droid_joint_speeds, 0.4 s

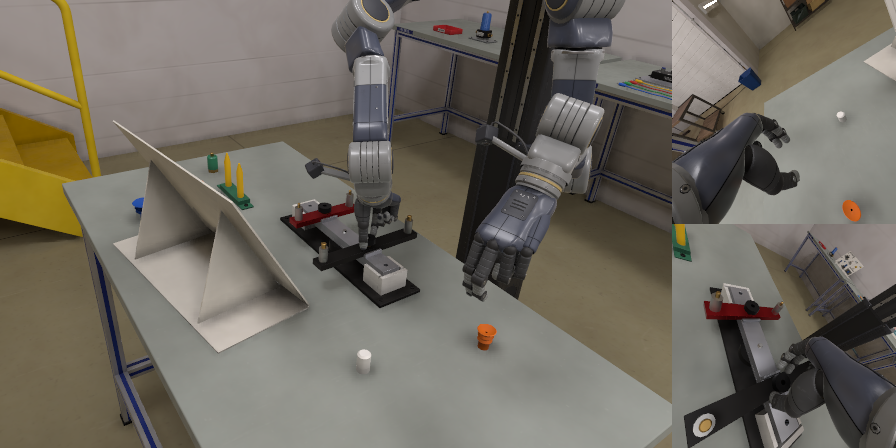R joints -34 71 -127 23 -54 95 12, 381 71 82, -1 0 -100, -74 -67 0, 37, tips 15 21 124, 24 73 125, 6 73 125, -10 41 66, -21 39 60. L joints 72 12 -38 109 18 -82 -14, 421 399 195, 0 0 -100, -97 -24 0, 44, tips 15 -17 124, 23 -76 126, 6 -76 125, -10 -40 66, -21 -39 59. Torso joints 770. Base. Camera 962 792 635, -50 -71 -50, -83 55 5

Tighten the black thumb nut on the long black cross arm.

[-0.07, 0.03, -0.01, 0.13, -0.28, -0.01, -0.33, 0.61, 0.000, 0.000, 0.000, 0.000, 0.000, 0.000, 0.000, 0.000, 0.000, 0.000, 0.000, 0.000, 0.000, 0.000, 0.000, 0.00, 0.00, 0.00, 0.00, 0.00, 0.00, 0.00, 0.54, 0.000, 0.000, 0.000, 0.000, 0.000, 0.000, 0.000, 0.000, 0.000, 0.000, 0.000, 0.000, 0.000, 0.000, 0.000, 0.000, 0.000, 0.000, 0.000]
